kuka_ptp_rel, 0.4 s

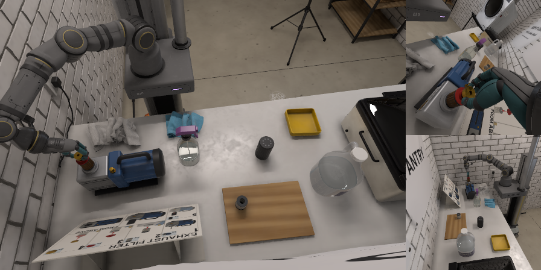R joints 56 63 49 48 -7 95 -110, 490 -220 232, 1 0 -100, 6 100 0, 23, tips 14 21 104, 18 58 106, 3 55 105. Torso joints 594. Base. Camera 879 139 923, -51 6 -86, 14 99 -2

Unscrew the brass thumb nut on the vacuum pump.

PTP_REL {A1 12.40, A2 -12.59, A3 -0.08, A4 25.19, A5 9.24, A6 -27.00, A7 19.21}
GRIP(36.2)
SET_thumb({thumb_x -0.6, thumb_y -8.3, thumb_z 0.2})
SET_index({index_x 0.2, index_y 8.0, index_z -0.8})
SET_middle({middle_x -0.1, middle_y 9.3, middle_z 0.3})
